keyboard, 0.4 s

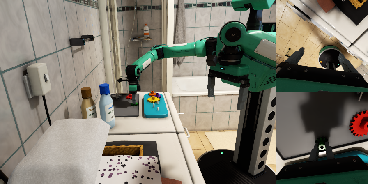R -45 502 1181, 0 100 0, 10 0 99, 21. L 275 257 592, 0 100 0, -43 0 90, 110. Camera 533, -2 35 94, 100 4 0

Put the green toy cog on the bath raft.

R> d23 r52 s7 q1 x21
